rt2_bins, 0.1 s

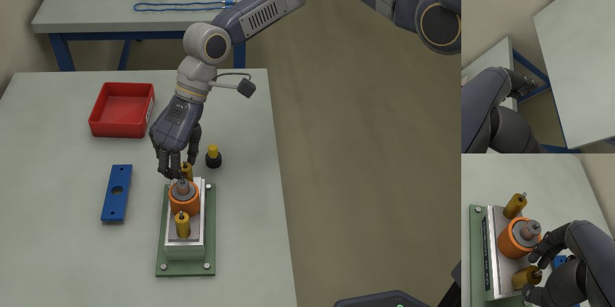R 526 -245 118, 0 0 -100, 69 73 0, 26, tips 15 26 125, 24 67 125, 6 67 125, -10 40 66, -21 39 59. L 413 302 277, 0 0 -100, -100 0 0, 96, tips 15 12 123, 21 -106 124, 4 -106 125, -13 -107 122, -28 -104 102. Base. Camera 540 358 760, -12 -69 -71, -98 18 -1

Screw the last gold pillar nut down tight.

0 128 128 129 126 128 165 186 128 128 128 128 128 128 128 128 128 128 128 128 128 128 128 128 128 128 128 128 128 0 128 128 128 128 128 128 128 128 128 128 128 128 128 128 128 128 128 128
